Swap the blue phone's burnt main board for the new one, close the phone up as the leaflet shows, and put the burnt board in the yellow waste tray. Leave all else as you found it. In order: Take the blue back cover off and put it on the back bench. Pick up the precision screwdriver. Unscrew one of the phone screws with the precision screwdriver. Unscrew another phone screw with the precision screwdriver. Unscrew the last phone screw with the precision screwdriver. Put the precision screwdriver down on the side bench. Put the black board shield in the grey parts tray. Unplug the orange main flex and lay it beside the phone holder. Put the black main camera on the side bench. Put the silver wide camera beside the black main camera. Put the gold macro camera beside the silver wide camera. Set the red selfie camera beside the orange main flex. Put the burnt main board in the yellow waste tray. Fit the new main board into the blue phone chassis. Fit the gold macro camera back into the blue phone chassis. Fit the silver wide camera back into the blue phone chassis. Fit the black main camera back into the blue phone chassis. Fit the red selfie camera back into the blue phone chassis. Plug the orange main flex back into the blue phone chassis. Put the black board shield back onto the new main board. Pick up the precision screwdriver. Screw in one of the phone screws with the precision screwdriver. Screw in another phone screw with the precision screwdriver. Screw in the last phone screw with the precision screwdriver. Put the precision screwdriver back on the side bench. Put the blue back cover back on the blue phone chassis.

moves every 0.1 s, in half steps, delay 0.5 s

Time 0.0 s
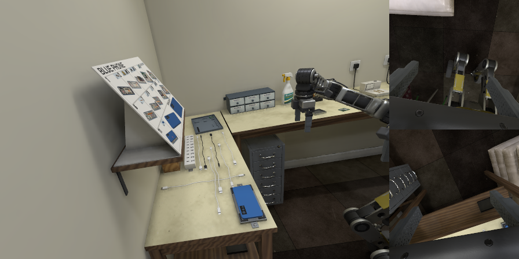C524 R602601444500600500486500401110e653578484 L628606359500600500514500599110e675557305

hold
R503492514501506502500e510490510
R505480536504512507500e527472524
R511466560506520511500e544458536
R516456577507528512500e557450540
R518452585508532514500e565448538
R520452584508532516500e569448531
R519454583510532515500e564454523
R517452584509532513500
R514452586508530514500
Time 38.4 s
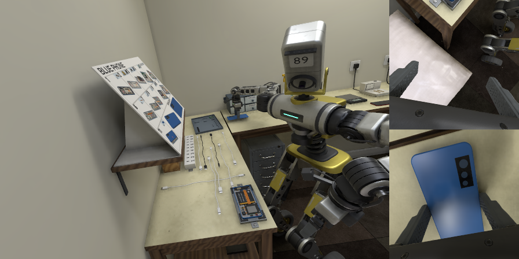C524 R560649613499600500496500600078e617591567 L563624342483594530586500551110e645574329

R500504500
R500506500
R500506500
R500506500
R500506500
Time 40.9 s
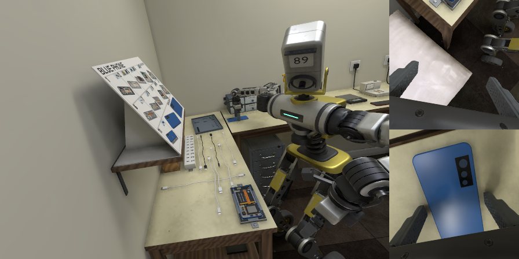C524 R560652612499600500496500600092e617592567 L563624342483594530586500551110e645574329

R475464491500464500500 L529466464478494476500
R464470488500464500500 L530464466478494476500
R458472484500464500500 L527462465478494476500
R451476481500462500500 L529464464478494476500
R441478479500462500504 L529466464478496476500
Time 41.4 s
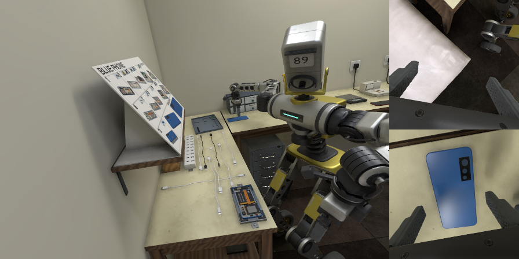C524 R559639612501600500482500598097e616585567 L568618335496599516584495554110e642568330

R435482476500464500500e457500516 L529464464476496476500e485456519
R432484475500464500500 L530462466476494476500e485446524
R433486477498462501500 L530462468478494476500e483446527
R435486476500462500500 L527464465478496476500e481448528
R435488476500464500500 L527464465479496477500e480452531
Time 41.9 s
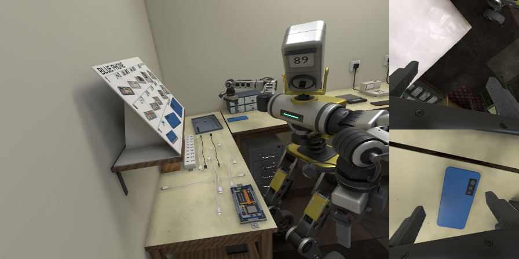C524 R546630607501600500445500584101e608581571 L577607325522597493578487561110e637558332

R435490476500464500500 L530464466479494477500e480456531
R438494477500462500500 L531462465476494476500
R443494478500462500504 L530460466476494476500
R446494479500464500500 L530460466478494476500
R447494481500464500500 L528460467478496476500
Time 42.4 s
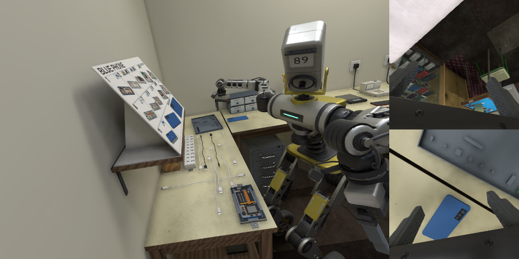C524 R529626600501600501421500561101e594581574 L585598316542588476572484567110e633543340

R447494481500462500500 L526460468478496476500
R447492481498462501500 L526458468478494476500
R448494483500464500500 L525460466479494477500
R448496483501464502500e450512495 L527460465476496476500
R449494482500462500500 L528460467476496476500e483486516
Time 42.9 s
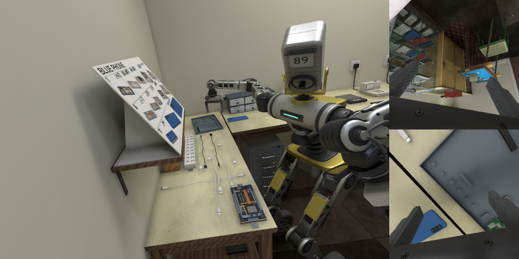C524 R513624594501600500404501530105e580581576 L593587306562569463564483575110e628537345

R449494482500462500505 L527460470478494476500
R448496480500464500500 L527458470478494476500
R449496477500464500500 L530458471479496477500
R450498479500464500500 L528456472479496477500
R451500481501464502500 L523458472478494476500
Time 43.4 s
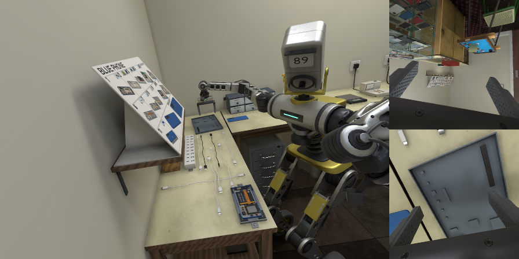C524 R498623588500600500400501493105e566582574 L601576297577544454557486581110e623534348

R448500480501462502500 L522458470476494476500
R448498480500462500500 L522458468477496478500
R451496481500466500500 L521460471480496479500
R457498482500470500500 L518464474482496478500
R466500487500474500500 L515472481484496483500
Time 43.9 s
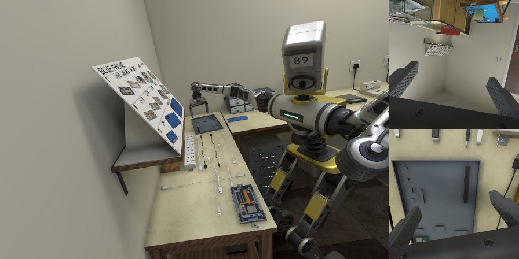C524 R484622583501600500409501459110e551585570 L609564289586515452549491586110e619532350

R475502491501482502500 L511478487489498488500
R486500496501490502500 L506488494
R495500498 L502496499499500498500
hold
hold
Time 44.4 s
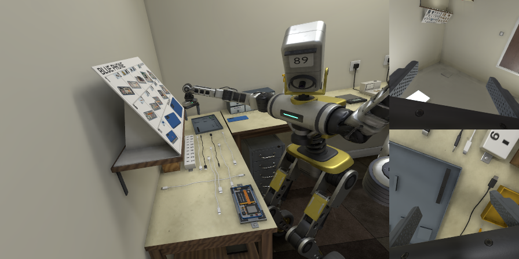C524 R470621577501600500429501430110e537587562 L615552281589486457544499590110e616533350

hold
R501500502
hold
L503502501498500501500
L509504500498500505500
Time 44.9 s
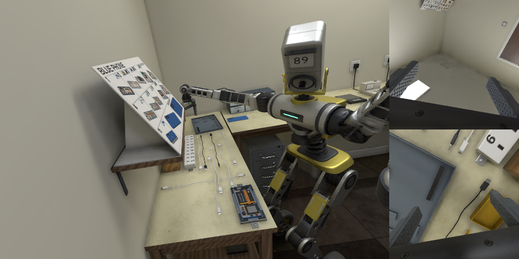C524 R468621576500600500432500427110e536587561 L616551280589483457544500590110e615533350

L517508498497498511500
L525514496494498514500
L534520496493498517500
L540526495492498523500
L543534495489498531500
L546542496487496534500
L548550497486494537500
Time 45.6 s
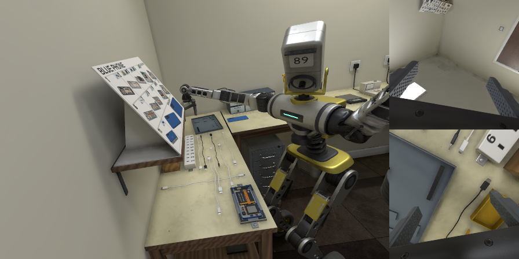C524 R468621576500600500432500427110e536587561 L619553280590488458543506590110e618534349

L546560498486494542500
L539570502484492547500
L531578504483490550500
L521586505483488552500
L506592508483484557500
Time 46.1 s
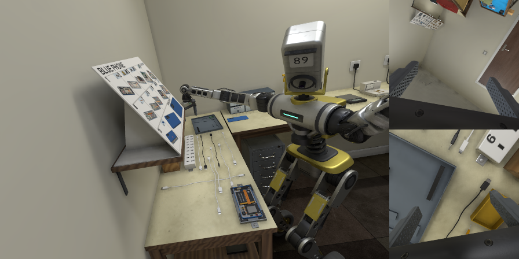C524 R468621576500600500432500427110e536587561 L631563279592510462535528590110e632536346

L489596513484482559500
L471596518485480560500
L453592523486478564500
L431588528489476565500e533574480
L411580534494476565500e521582475
